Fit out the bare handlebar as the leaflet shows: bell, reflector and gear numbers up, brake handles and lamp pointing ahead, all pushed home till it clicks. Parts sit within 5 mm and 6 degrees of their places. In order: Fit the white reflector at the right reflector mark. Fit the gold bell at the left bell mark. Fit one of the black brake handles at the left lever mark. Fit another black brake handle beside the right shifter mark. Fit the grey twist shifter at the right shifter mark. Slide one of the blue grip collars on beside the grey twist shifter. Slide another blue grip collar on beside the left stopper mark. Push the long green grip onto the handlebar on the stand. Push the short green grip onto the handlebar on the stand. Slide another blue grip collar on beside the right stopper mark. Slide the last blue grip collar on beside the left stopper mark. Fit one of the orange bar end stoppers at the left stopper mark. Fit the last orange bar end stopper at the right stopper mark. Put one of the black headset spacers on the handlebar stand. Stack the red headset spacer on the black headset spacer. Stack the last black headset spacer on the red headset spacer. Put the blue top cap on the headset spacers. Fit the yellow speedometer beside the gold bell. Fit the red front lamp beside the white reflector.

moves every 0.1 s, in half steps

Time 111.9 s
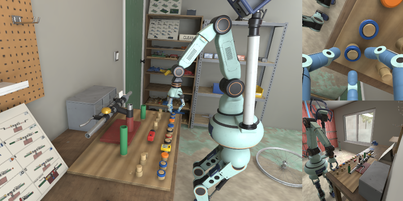C520 R538619540500600500402500519045t500469647i527515646m473515646e593489544

R499542502t500505500i496498500m504498500
R502530501
R502516501t500505500i496498500m504498500
R500506500t500505500i496498500m504498500
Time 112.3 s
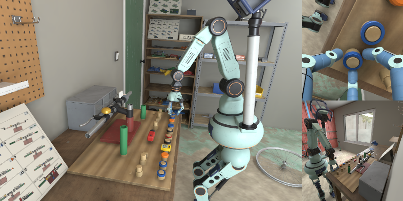C520 R538626540500600500402500519036t500474647i523513646m477513646e587491544

Rt500505500i496498500m504498500
Rt500505500i496498500m504497500
Rt500505500i496498500m504497500
Rt500503498i495497498m505497498
Rt500510495i486492493m514492493
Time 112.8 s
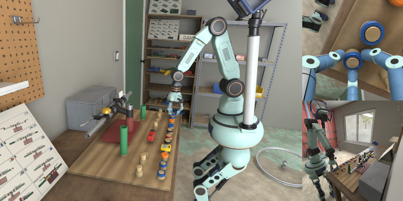C520 R538626540500600500402500519030t500478647i520512647m480512647e587491544

Rt500517491i478487487m522487487
Rt500519491i476487486m523487486
hold
R500494500i477488487
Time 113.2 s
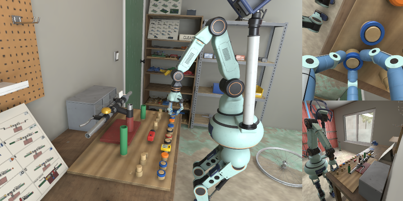C520 R538626540500600500402500519026t500480646i519510646m481511646e587491544

R500484500t500517492
R492470503497504495500m523487486
R479456509491510489500
R453444521476520479500
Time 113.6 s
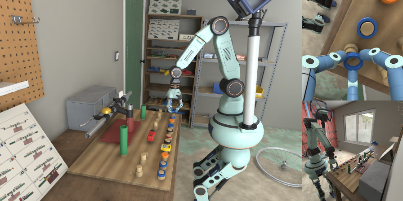C520 R536620540504600497403504522026t500480646i519510646m481511646e590490545

R430440532460528473500
R413444544444528476500i476490487
R405454550433526483500
R399466553427522493500
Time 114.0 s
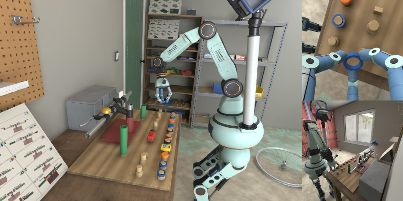C520 R519607548516589457412532534026t500480646i519510646m481511646e576498555

R396478554427516506500
R395486552428512520500
R395492549429512531500
R394498544432510539500
